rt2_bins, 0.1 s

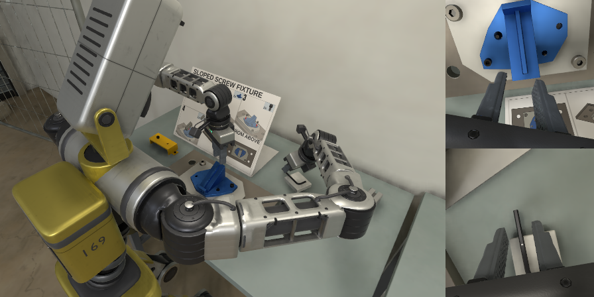R 562 -155 54, 18 47 -87, 93 -36 0, 30. L 366 -2 147, 0 0 -100, 35 94 0, 32. Base. Camera -119 -455 713, 58 52 -63, 66 -75 -1

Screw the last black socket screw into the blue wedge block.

0 128 128 128 128 128 128 186 130 147 128 128 129 169 181 128 128 128
